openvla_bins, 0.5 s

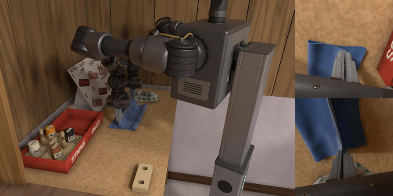R -90 -3 1476, -2 91 42, -97 -12 20, 2. L -148 106 1231, -3 91 41, -97 -12 20, 2. Base. Camera 683, 3 -91 -42

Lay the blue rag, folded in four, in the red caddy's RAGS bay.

98 150 145 128 128 128 9 96 151 147 128 128 128 0 128 128 128
